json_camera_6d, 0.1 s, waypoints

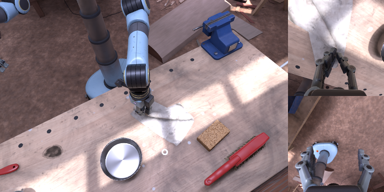R -691 -135 923, 9 53 85, -96 -19 22, 104. L -1 62 792, 9 53 85, -59 71 -38, 3. Camera 1626, -9 -53 -85
{"right": {"position": [-0.691, -0.135, 0.923], "rotation": [-0.282, 0.828, -0.485, -0.955, -0.195, 0.223], "gripper": 0.104}, "left": {"position": [-0.001, 0.062, 0.792], "rotation": [0.802, 0.467, -0.372, -0.591, 0.711, -0.381], "gripper": 0.003}}

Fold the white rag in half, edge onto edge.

{"right": {"position": [-0.691, -0.136, 0.922], "rotation": [-0.282, 0.828, -0.485, -0.955, -0.194, 0.224], "gripper": 0.104}, "left": {"position": [-0.002, 0.075, 0.805], "rotation": [0.801, 0.460, -0.382, -0.590, 0.712, -0.379], "gripper": 0.006}}
